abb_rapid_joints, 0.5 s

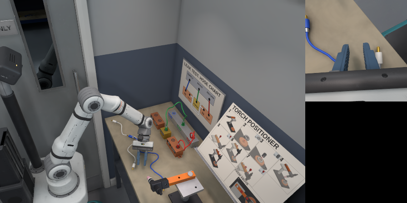R joints -11 26 112 145 -71 147, 481 -41 899, -24 -61 -76, -91 41 -3, 26. Torso joints 407. Camera 261 -825 1975, 25 74 -62, 95 -30 4
MoveAbsJ [-11.2,26.4,112.0,144.5,-70.9,146.5], vmax, fine, tool0;
g_MoveTo 25.6;
Set_torso [407.0];

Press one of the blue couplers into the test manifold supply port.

MoveAbsJ [-2.8,34.0,99.9,135.7,-72.8,137.1], vmax, fine, tool0;
